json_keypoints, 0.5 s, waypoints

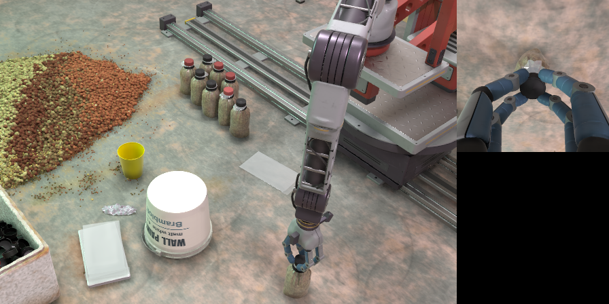R 685 221 138, 0 0 -100, 0 100 0, 12, tips 20 -12 145, 18 16 145, -18 13 145, -18 -15 145. Base. Camera 1519 858 1413, -49 -57 -66, -77 64 3
{"arm": {"points": [685.4, 221.4, 258.4, 685.4, 205.5, 138.4, 685.4, 237.3, 138.4], "thumb": [19.8, -12.2, 144.8], "index": [18.4, 15.6, 145.4], "middle": [-18.4, 12.8, 144.9], "ring": [-18.4, -15.0, 145.4]}, "base": [0.0, 0.0, 0.000]}

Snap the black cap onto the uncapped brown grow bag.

{"arm": {"points": [685.7, 221.9, 256.1, 685.8, 211.9, 136.1, 685.8, 231.9, 136.1], "thumb": [18.7, -1.3, 139.8], "index": [18.4, -4.7, 136.0], "middle": [-18.4, -5.2, 136.6], "ring": [-18.4, 5.2, 136.2]}, "base": [0.0, -0.4, 0.000]}
